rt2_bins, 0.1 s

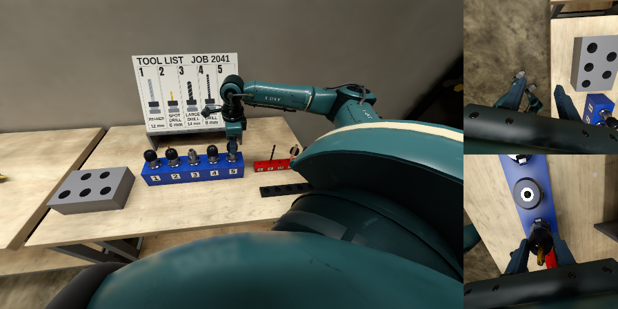R 413 -326 953, 0 0 -100, 83 -56 0, 41. L 493 266 1052, 0 0 -100, 64 -77 0, 50. Base. Head -40 46. Camera 91 -52 1340, 53 -45 -72, -64 -76 0

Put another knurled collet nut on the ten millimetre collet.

0 128 128 128 128 128 128 184 128 128 128 128 128 128 139 128 128 128 128 128
